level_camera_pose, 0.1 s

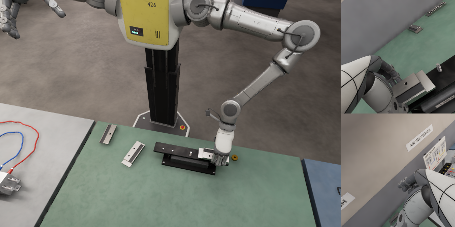R -323 217 454, 44 53 -73, -89 17 -42, 104, tips 9 -10 133, 25 112 135, 7 113 135, -11 113 131. L 210 770 371, 0 100 0, 20 0 98, 44, tips 13 -18 134, 25 -77 135, 6 -78 135, -11 -79 131. Camera 1727, 1 79 62, 100 -2 0
R419554364544553427411517458104t500500500i500500500m500500500r500500500 L553692343500600500520500598044t500500500i500500500m500500500r500500500

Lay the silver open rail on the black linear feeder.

L554692343500600500520500598029t502464490i498521494m500509497r500505499
